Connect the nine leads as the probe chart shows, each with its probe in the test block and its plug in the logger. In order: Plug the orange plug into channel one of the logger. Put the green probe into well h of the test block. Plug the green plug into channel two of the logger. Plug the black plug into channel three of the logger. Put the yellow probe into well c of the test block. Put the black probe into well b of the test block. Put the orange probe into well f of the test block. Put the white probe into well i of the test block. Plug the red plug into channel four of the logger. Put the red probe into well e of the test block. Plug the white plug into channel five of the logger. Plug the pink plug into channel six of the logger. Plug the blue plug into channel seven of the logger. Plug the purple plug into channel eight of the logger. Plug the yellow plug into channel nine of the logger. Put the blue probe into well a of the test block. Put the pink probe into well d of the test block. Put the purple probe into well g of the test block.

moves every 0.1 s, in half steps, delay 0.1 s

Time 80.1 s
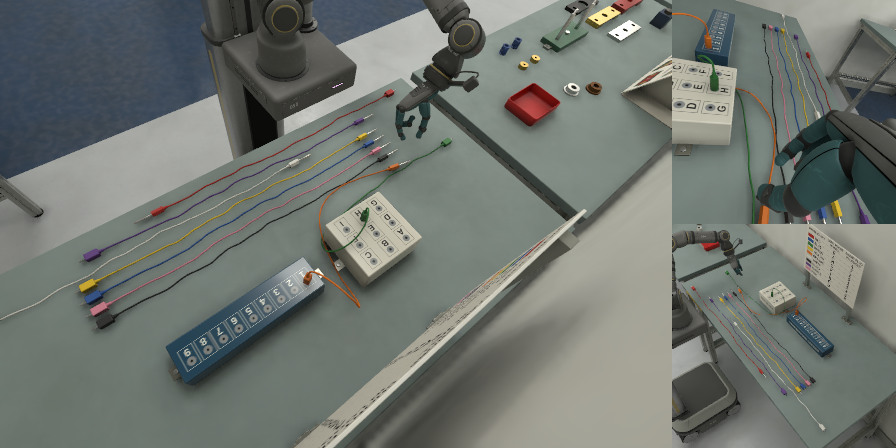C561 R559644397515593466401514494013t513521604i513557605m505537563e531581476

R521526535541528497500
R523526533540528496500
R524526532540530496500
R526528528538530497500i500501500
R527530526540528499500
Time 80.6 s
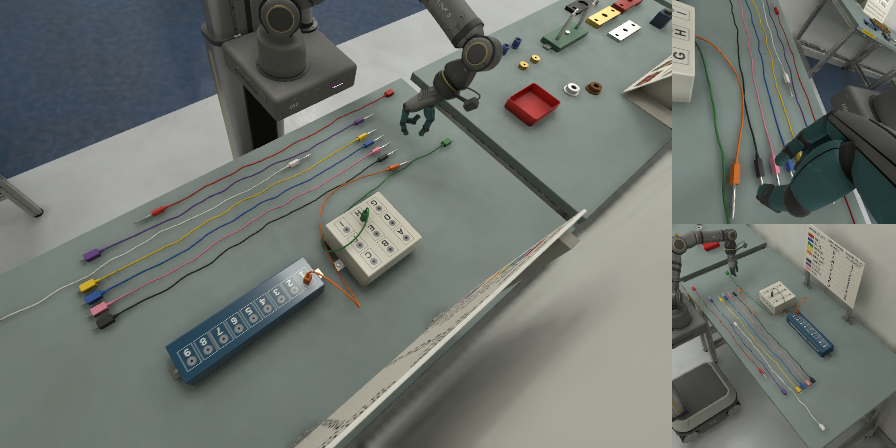C561 R564650406512599490403514518013t513521604i513557605m505537563e534586465

R530532527540528499500
R532534528541528497500
R530534529540530496500
R531534531540530496500
R533534529540530496500
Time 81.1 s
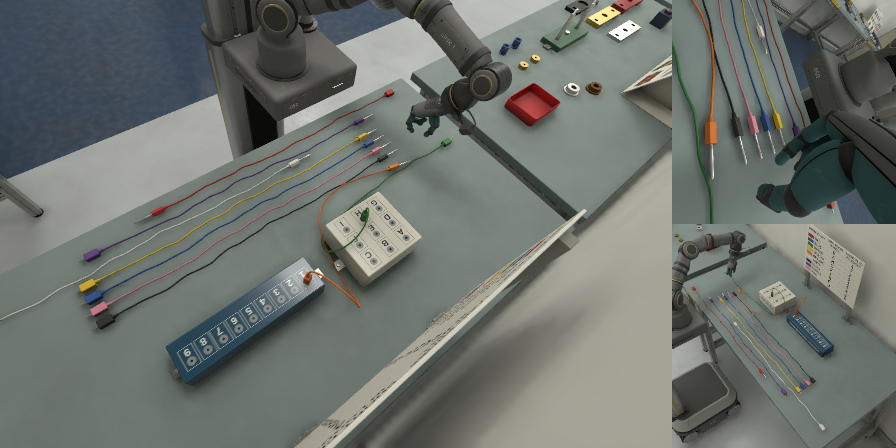C561 R571656412514598515409507540014t513521604i513558605m505537563e536596452

R534534528536530491500
R534536525533530486500
R537536523530532480500
R543536520529532476500
R550536519528532474500
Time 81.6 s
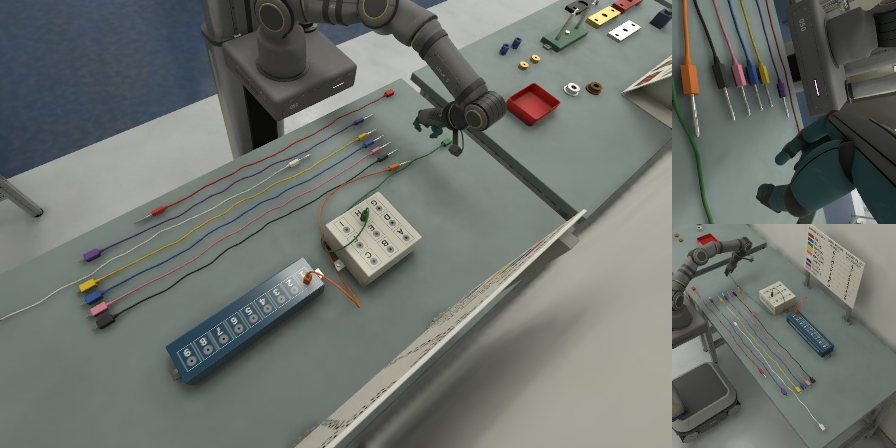C561 R579663419527590534420501560014t513521604i513558605m505537563e535603443

R557536520528532474500
R560538518526532475500
R560538515526532475500
R553534510522528480500
R544524506516524482500
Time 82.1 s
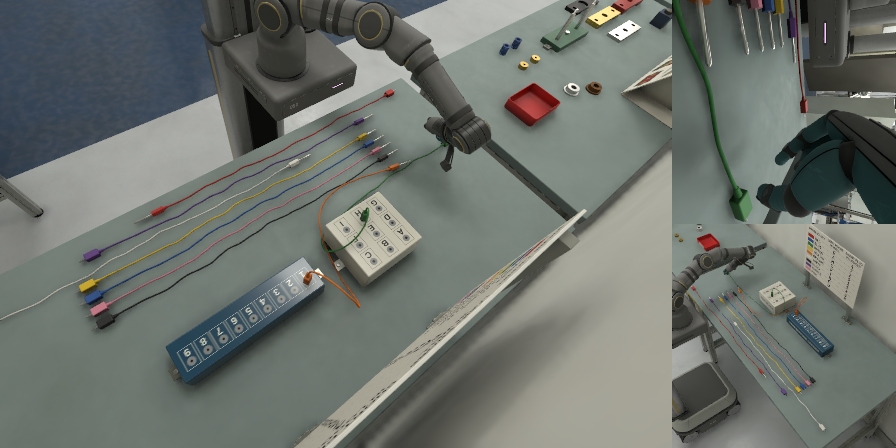C561 R591671423549577541435501576014t513521604i513558605m505537563e534611438

R527514502510516488500
hold
hold
hold
hold
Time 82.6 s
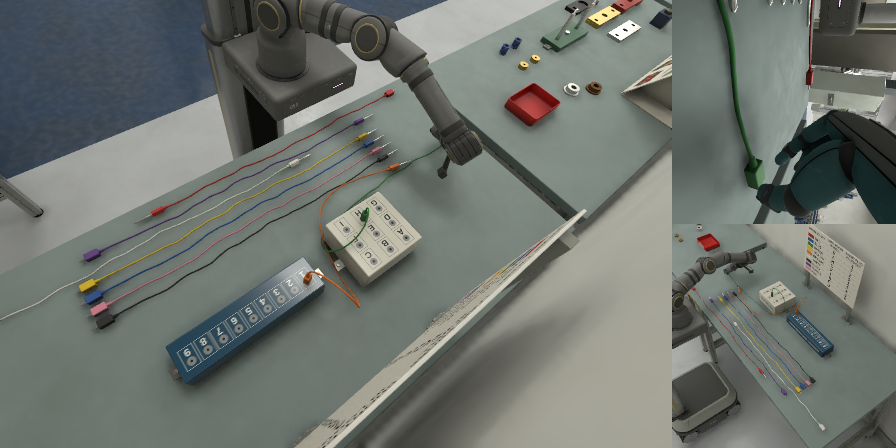C561 R596673424558571541442500581014t513521604i513558605m505537563e534613436

R504510507
R509520513
R512528516
R508528512
R503522506
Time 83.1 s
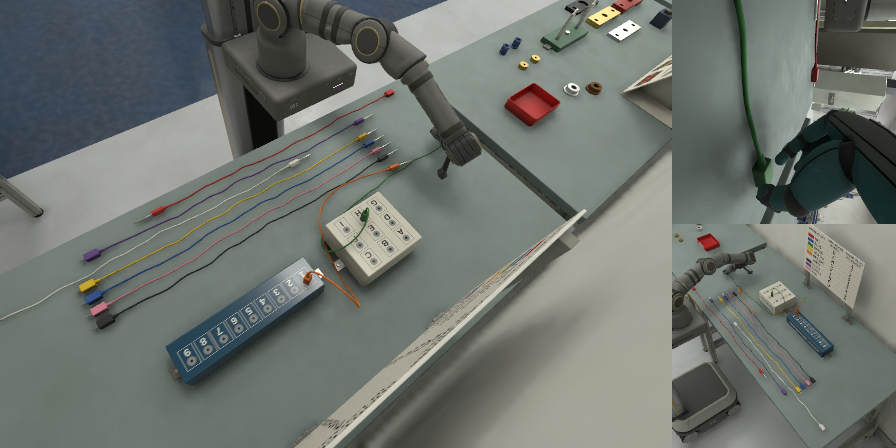C561 R598677426558571541442500581014t513521604i513558605m505537563e534615437

R499516501
R499508499
hold
hold
hold
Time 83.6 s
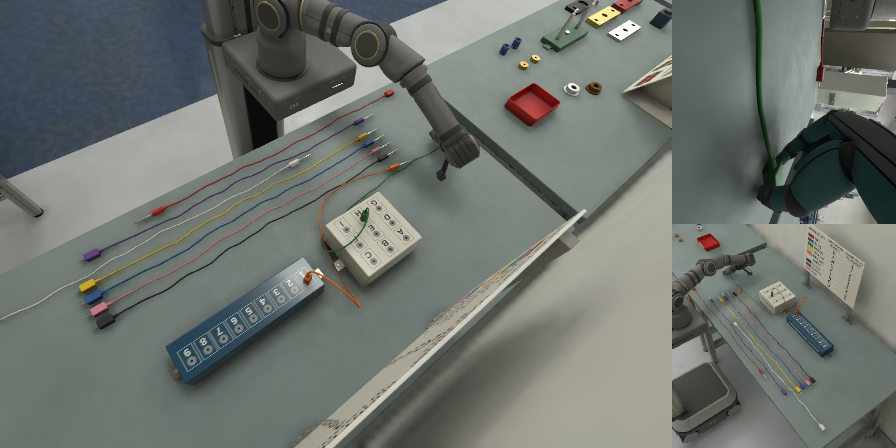C561 R598679426558570541442500581014t512521604i513558605m505537563e534617437

Rt501505499i501495499m500500499
R499502499t501511498i501488497m500500497
Rt502518495i503482494
R500500497t502517495i503483494m500500497
Rm500500497
Ri502485495
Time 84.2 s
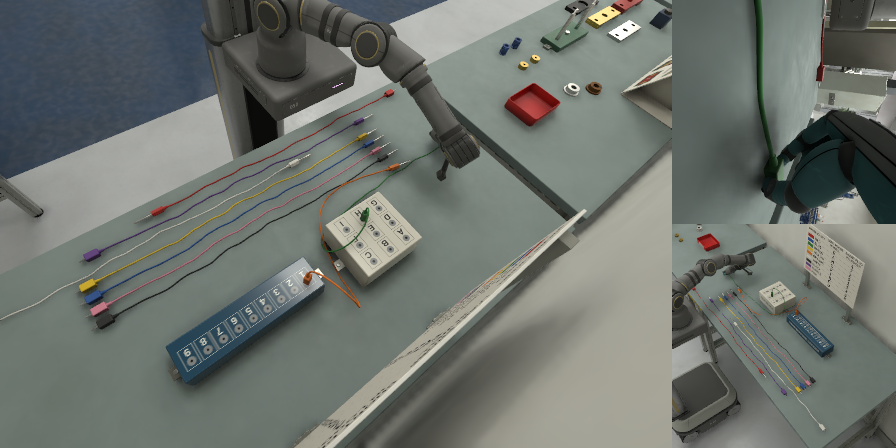C561 R598679426558571541442500581004t513528603i514552604m505537559e534617437

Rt502515495i502484495m500500497
hold
Rt502516494i503483494m500500498
Rm500500498
R500498500
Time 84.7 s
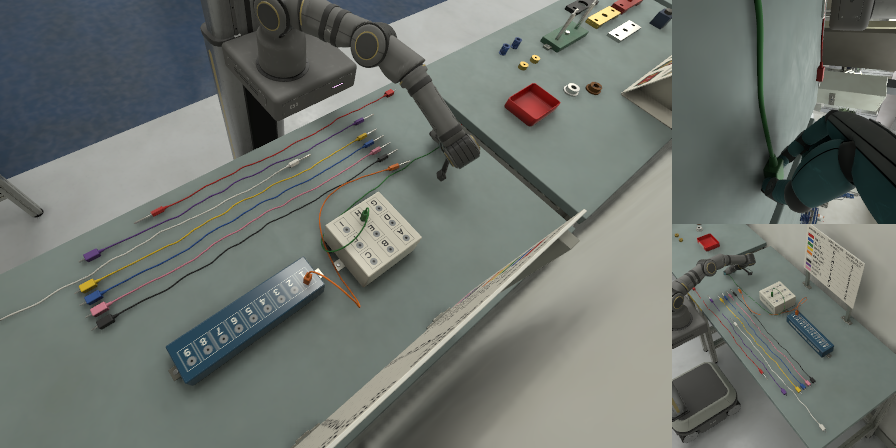C561 R598679426558571541442500581004t512528603i513552604m505537555e534617436

R501490499m500500498
R500480497
R496468496t502510497i502489496m500501498
R489460494t501505499i501494498
R480454494
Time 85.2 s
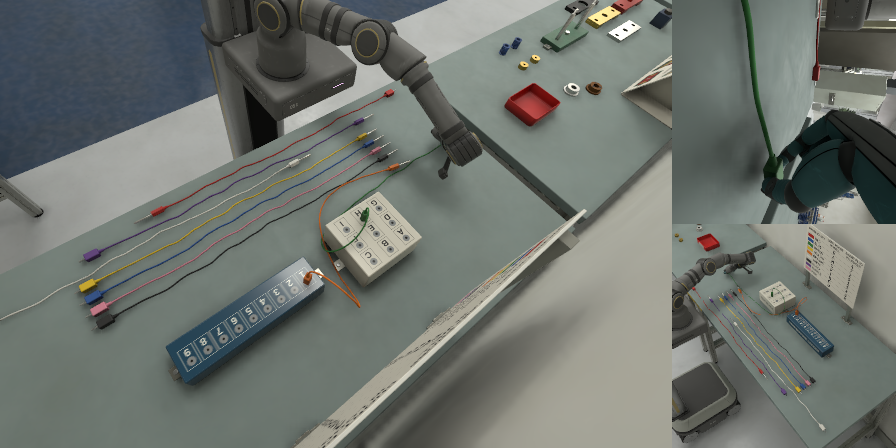C561 R598675425558571541442500582005t513527604i513552605m505538552e534614437

R478460494
R483472497t501508498i501493498
R490488498
hold
hold
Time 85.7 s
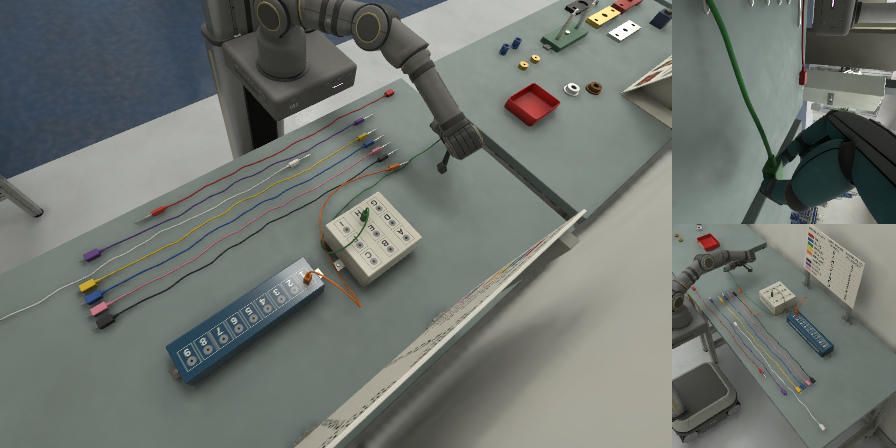C561 R595670425558571541442500581005t513527604i513552605m505538552e534608438

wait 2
R490490498497496506500
R482480495491494511500
R468464492484490521500
R457454489478488526500
R451446488475486532500
